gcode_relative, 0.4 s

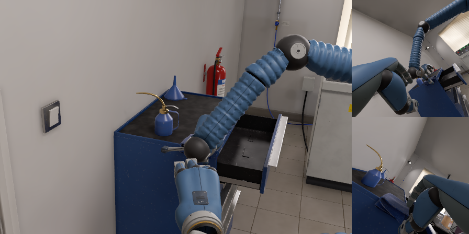R 711 -281 196, 0 -66 -75, 0 -75 66, 83, tips 30 5 200, 36 86 194, 6 141 200, -22 168 194. L 634 169 247, 33 -70 -64, -27 58 -77, 66, tips 26 -29 198, 37 -120 200, 7 -121 199, -22 -121 194. Camera 411 1042 840, 30 -88 -37, -94 -33 4

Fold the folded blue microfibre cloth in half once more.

T1 G91 G1 X4.2 Y-1.9 Z-0.3 A1.4 B0.0 C0.0 S91.0
T1 M100 (thumb) -1.3 -7.2 -0.5
T1 M100 (index) 0.1 7.1 2.1
T1 M100 (middle) 0.5 -6.3 -0.5
